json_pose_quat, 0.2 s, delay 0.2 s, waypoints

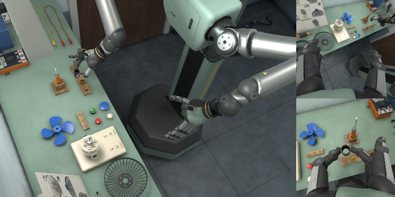R 576 -143 965, 65 -20 -73, -28 -96 2, 20, tips 0 -19 145, 23 84 143, 0 18 147, -23 78 145. L 431 359 1201, 47 -50 -73, -57 -80 18, 126, tips 0 76 145, 23 -74 147, 0 -74 147, -23 -74 147. Base. Camera 908 705 2250, -36 -37 -86, -83 55 11
{"right": {"position": [0.576, -0.143, 0.965], "rotation": [0.062, 0.921, -0.125, 0.363], "gripper": 0.020, "thumb": [0.000, -0.019, 0.145], "index": [0.023, 0.084, 0.143], "middle": [0.000, 0.018, 0.147], "ring": [-0.023, 0.078, 0.145]}, "left": {"position": [0.431, 0.359, 1.201], "rotation": [0.188, 0.896, -0.252, 0.315], "gripper": 0.126, "thumb": [0.000, 0.076, 0.145], "index": [0.023, -0.074, 0.147], "middle": [0.000, -0.074, 0.147], "ring": [-0.023, -0.074, 0.147]}, "base": [0.000, 0.000, 0.000]}

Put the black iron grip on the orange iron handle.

{"right": {"position": [0.625, -0.179, 1.031], "rotation": [0.053, 0.924, -0.105, 0.365], "gripper": 0.006, "thumb": [0.000, -0.011, 0.142], "index": [0.023, 0.088, 0.141], "middle": [0.000, 0.005, 0.142]}, "left": {"rotation": [0.187, 0.896, -0.252, 0.315]}}
